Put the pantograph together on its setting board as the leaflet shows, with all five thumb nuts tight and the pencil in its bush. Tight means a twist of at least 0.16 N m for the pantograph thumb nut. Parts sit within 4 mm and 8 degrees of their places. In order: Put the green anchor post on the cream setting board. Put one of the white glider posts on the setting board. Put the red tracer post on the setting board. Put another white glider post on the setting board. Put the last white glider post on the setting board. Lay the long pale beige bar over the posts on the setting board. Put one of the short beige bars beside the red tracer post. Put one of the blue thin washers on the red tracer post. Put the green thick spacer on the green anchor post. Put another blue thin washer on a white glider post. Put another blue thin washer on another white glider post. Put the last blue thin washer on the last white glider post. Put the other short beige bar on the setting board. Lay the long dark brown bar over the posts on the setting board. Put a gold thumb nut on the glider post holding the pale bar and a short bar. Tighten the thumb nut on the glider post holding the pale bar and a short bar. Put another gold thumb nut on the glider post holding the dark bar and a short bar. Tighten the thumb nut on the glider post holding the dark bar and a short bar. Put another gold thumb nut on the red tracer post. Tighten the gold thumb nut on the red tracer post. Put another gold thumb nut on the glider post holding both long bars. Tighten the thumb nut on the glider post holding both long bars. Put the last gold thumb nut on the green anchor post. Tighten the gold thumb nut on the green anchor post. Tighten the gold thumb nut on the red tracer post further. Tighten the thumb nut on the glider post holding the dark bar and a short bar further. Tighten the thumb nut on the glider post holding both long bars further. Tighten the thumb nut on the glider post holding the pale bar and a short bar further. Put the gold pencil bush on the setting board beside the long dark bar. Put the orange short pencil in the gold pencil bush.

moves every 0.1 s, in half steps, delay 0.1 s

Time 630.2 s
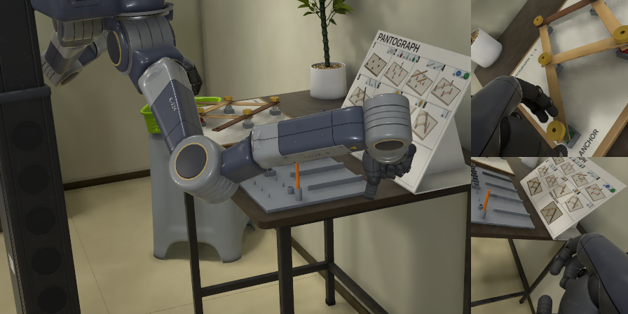C520 R549627557492595529532475591016t518525607i517568608m506543574r490540566l478539560e480609541 L451645800500600499400500507036t515479624i524428626m506427625r490460564l478461558e377606749

Lr500500501l500500501
hold
L501490496500494500500
L502472490500486500500
L506464479500478500500t500501500i500498500m500499500
L510470467500470500500
L512482457500464500500e476516475
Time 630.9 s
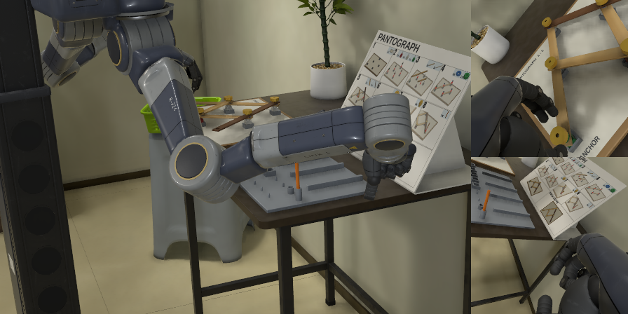C520 R549627557492595529532475591016t518525607i517568608m506543574r490540566l478539560e480609541 L452640798500600499400500498036t515479624i523428626m506427625r490460566l479461560e375607748

L515490454500464500500t500501500e478518474
L515494454500464500500e487520473
L515498454500464500500e493522474
L514498456500464500500e496522477
L514498456498464498500e501522482
